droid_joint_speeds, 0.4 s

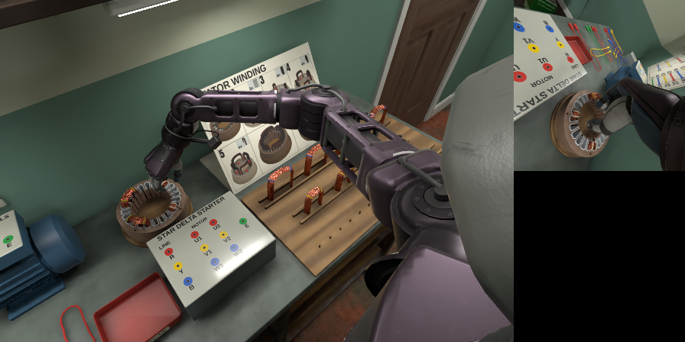R joints 68 52 -68 79 -79 63 118, 564 -220 152, 18 -6 -98, 23 97 -2, 15, tips 12 20 104, 13 58 105, 5 37 63, -8 34 56, -18 33 50. Torso joints 688. Base. Camera 159 65 674, 34 -58 -74, -88 -47 -4

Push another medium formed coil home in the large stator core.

[-0.14, 0.44, 0.05, 0.34, 0.03, -0.21, 0.57, 0.76, 0.002, -0.005, 0.000, 0.000, 0.004, 0.000, 0.000, 0.000, 0.000, 0.000, 0.000, 0.000, 0.000, 0.000, 0.000, 0.000, 0.000, 0.000, 0.000]
